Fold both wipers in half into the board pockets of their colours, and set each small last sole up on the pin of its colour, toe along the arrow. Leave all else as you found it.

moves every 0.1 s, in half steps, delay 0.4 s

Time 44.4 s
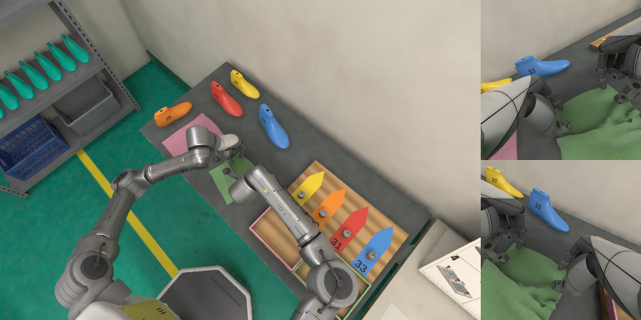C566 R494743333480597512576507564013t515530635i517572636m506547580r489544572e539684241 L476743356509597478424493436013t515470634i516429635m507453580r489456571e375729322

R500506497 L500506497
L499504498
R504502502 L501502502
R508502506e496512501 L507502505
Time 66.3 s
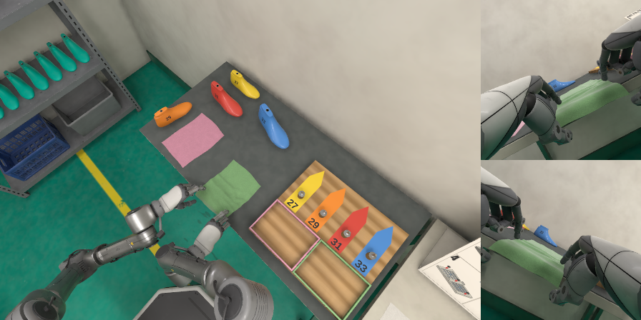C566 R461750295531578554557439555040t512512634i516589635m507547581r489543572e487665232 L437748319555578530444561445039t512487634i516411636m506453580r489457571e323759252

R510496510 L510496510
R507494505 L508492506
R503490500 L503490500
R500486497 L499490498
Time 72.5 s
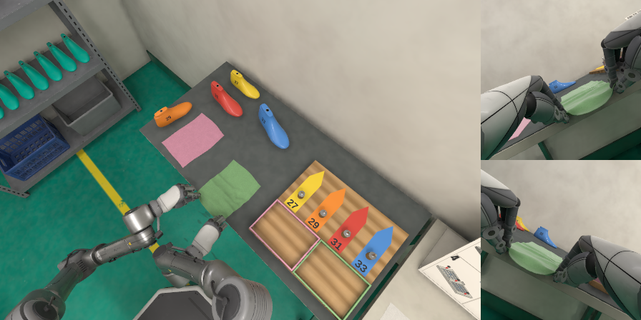C566 R460747294531578554557439555000t517544635i518558636m507547573r489544564e486663232 L436746318555578530444561445000t517458637i518445636m507453571r489455563e322758253

R500496497t503524490m500501498r500501499 Lt503470489
R502494499t503525490m500501499r500501499 L499494498t503470489
R502492499t503525490 L502490499t503470489
R502488499t503524490 L502488499t503471489
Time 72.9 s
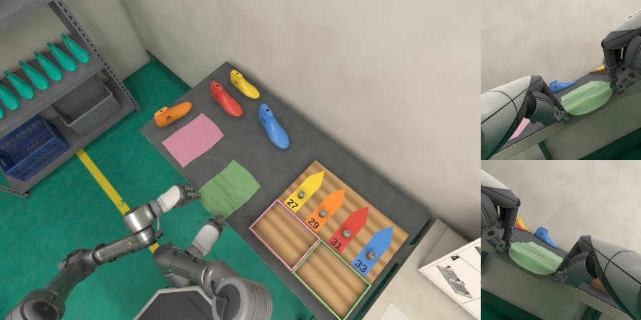C566 R460747294531578554557439555000t517544635i518558636m507548569r489545561e486663232 L436746318555578530444561445000t517458636i518445636m507452568r489454560e322758253

R502486499t503524490 L502488499t503471489
R500486500t503524490 L502486499t503471489
R501484502t503524490 L503484500t503471489
R505482503498500501500t503524491 L504480502498500501500t503470489
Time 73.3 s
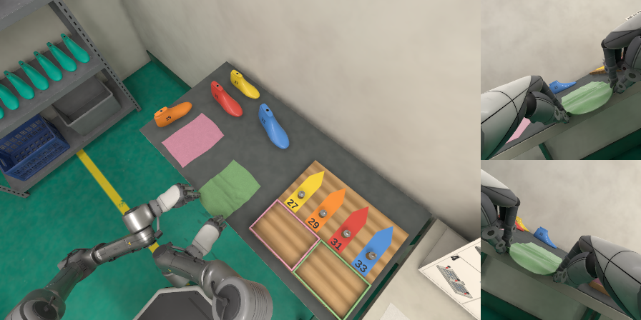C566 R460746294531578554557439555000t517544635i518558636m507549568r489546560e487662232 L436745318555578530444562445000t517458636i518444636m507452567r489453560e323758254

R507478505497500505500t503524491 L508476504497500503500t503470489
R511474507495500507500t503524491 L511472507497500505500t503471489e510478541
R512472508495498507500t503524491 L512472508495500507500t503470489e511474548
R512470508495500507500t503524491 L512470508494500508500t504470489
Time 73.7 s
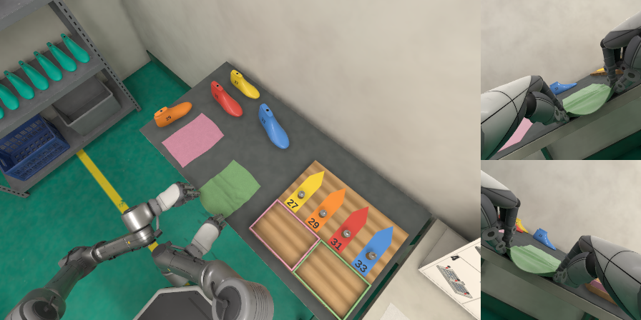C566 R461743295531578554557439556000t517544635i518558636m507549568r489546560e487659231 L436742319555578530444561444000t517458636i518444636m507452567r489453560e323757256

R510470510494500505500t503524491 L512470508492500506500t504470489
R513470510492500506500t503524490 L512470508492500506500t504470489
R511472507495500507500t503524490 L512474508495500507500t504470489
R509478505497500505500t503523491 L509478505497500505500t504470489
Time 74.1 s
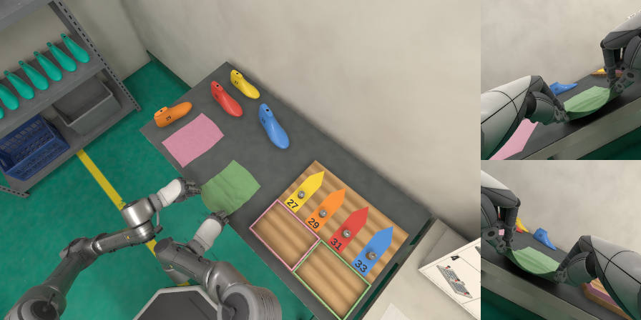C566 R463737297527582551560444558000t517545635i518558636m507549568r489546560e491653228 L439736321551582526441556442000t517458636i518445636m507452567r489453560e326752266

R505488503t503523491 L506484501t504470489
Rt503524491 Lt504470489
R500496497t503524491 Lt504470489
Rt503524491 L499498498t504470489
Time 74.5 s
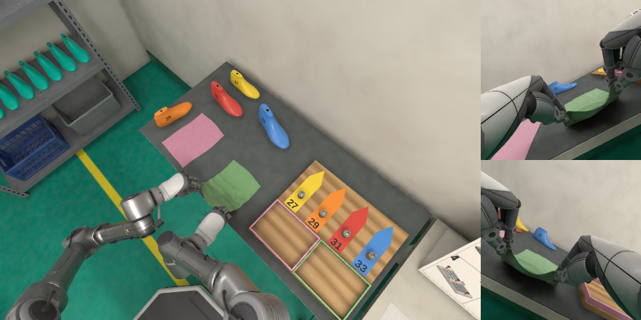C566 R465732300524585547562449560000t517545635i518558636m507549568r489546560e495648225 L441731323548585523439551440000t517458637i518445636m507452567r489453560e329747274

Rt503523490 Lt504470489
Rt503523491 Lt504470489
Rt503523491 Lt504470489
Rt503524491 Lt504470489
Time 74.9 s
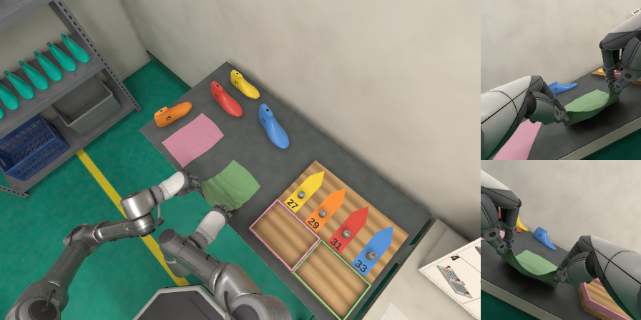C566 R465731300523585547562450560000t518545635i518558636m507549568r489546560e495648225 L441731323548585522439551439000t517458637i518445636m507452567r489453560e330747275

Rt503524491 L502496499t504470489
R502492499498500501500t503524491 L503492500498500501500t504470489
R503486500497500503500t503523491 L504486502497500503500t504470489
R508476504495500507500t503523490e518492488 L508474506495500507500t504470489
R512466508494500508500t503523490 L510464510494500508500t504470489
R517460512492500509500t503523490 L515458511492500509500t504470489
R519456513492498509500t503524491 L516454513492500509500t504470489
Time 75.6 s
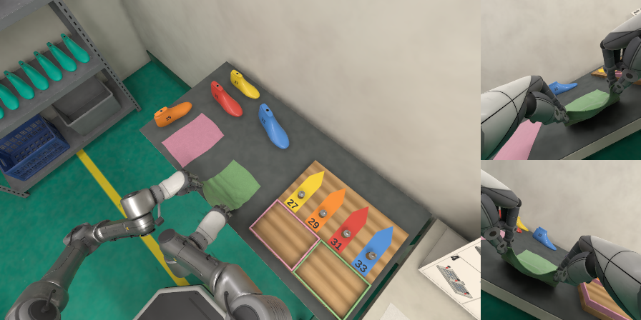C566 R465731300523585546562450561000t518545635i518558636m507549568r489546560e495647225 L441730323547585522438550439000t517458637i518445636m507452567r489453560e330746276

R519452513492498509500t503524491i504476490 L516452516492500509500t504470489
R519450513490500510500t503524491 L515452516490500510500t504470489
R519450510489500512500t503524491 L516450513489500512500t504470489
R518448509489500512500t503524490 L516446510489500512500t504470489
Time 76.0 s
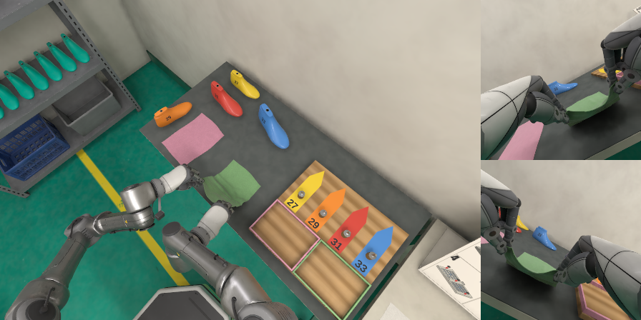C566 R467725302519589542565457563000t517545635i518558636m507549568r489546560e499643221 L444724326543589518436544437000t517458637i518445636m507452567r489453560e334740284

R516444507489500512500t503524490 L515444509489500512500t504470489
R515440506490500513500t503524490 L514440507489500512500t504470489
R517438504489500515500t503524490 L511438507487500513500t504470489
R514436504486498514500t503524491 L511436504489500515500t504470489
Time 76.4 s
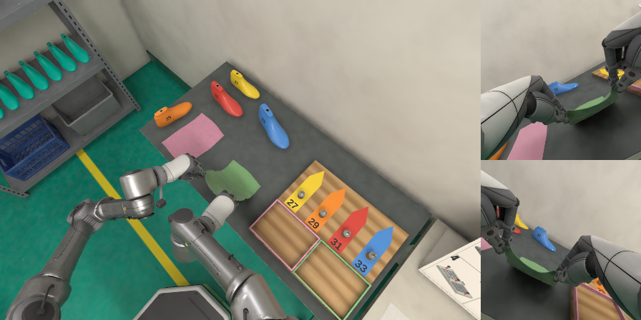C566 R472714305511593534568468566000t518545635i517558636m507549568r489546560e505636214 L447713330535593510433532434000t517458637i518445636m507452567r489453560e344726298

R513438500487498513500t503524491 L513438503489500515500t504470489
R513444497490500513500t503524491 L513442497489500512500t504470489
R512450490490500510500t503524490 L512448490490500510500t504470489
R513456484492500509500t503524490 L510452484494500508500t504470489
